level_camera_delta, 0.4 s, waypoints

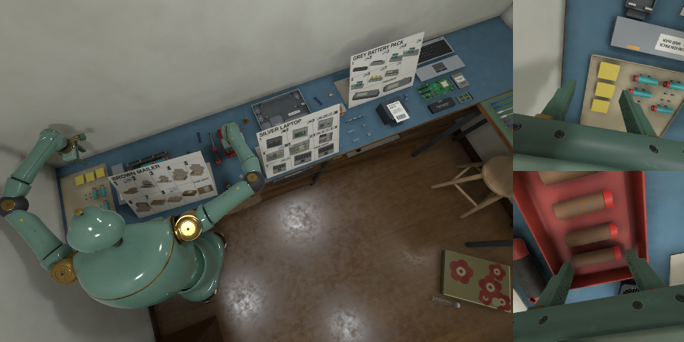R -147 1323 547, 0 100 0, 94 0 35, 73. L -873 1183 453, 0 100 0, 33 0 -94, 61. Base. Camera 1354, -2 95 30, 100 2 0

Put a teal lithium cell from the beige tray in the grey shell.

R499488500500500500500 L500500500
